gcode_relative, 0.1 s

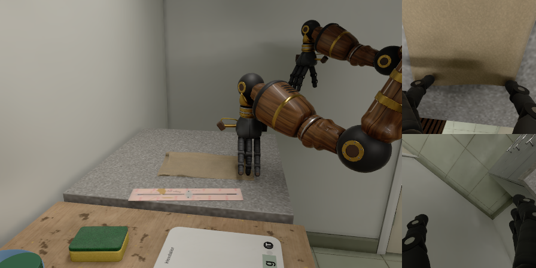R 699 -237 187, 0 0 -100, 0 100 0, 126, tips 0 -75 145, 23 74 147, 0 74 147, -23 74 147. L 514 280 17, -1 1 -100, 76 -66 -1, 112, tips 0 67 144, 23 -103 129, 0 -62 147, -23 -98 133. Camera -72 866 373, 78 -55 -31, -57 -82 0

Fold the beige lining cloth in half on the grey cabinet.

T2 G91 G1 X-1.1 Y0.9 Z0.9 A0.3 B0.4 C0.0 S113.3
T2 M100 (ring) 0.0 0.2 1.0
